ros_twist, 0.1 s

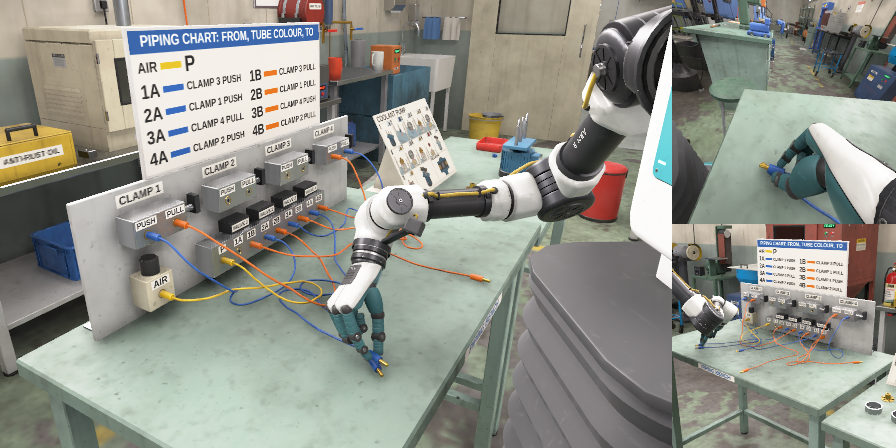R 317 -252 31, -27 38 -88, 80 60 1, 1, tips 16 34 125, 16 56 126, 7 44 66, -10 42 59, -21 41 53. Base. Camera 394 428 528, -3 -92 -38, -100 3 1

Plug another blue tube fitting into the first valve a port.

twist: {linear: {x: 0.004, y: 0.003, z: -0.006}, angular: {x: 0.00, y: 0.00, z: 0.00}}
gripper: {position: 0.000}
thumb: {thumb_x: 0.000, thumb_y: 0.000, thumb_z: 0.000}
index: {index_x: 0.000, index_y: 0.000, index_z: 0.000}
middle: {middle_x: 0.000, middle_y: 0.000, middle_z: 0.000}
ring: {ring_x: 0.000, ring_y: 0.000, ring_z: 0.000}
little: {little_x: 0.000, little_y: 0.000, little_z: 0.000}
cmd_vel: {linear: {x: 0.000, y: 0.000}, angular: {z: 0.00}}
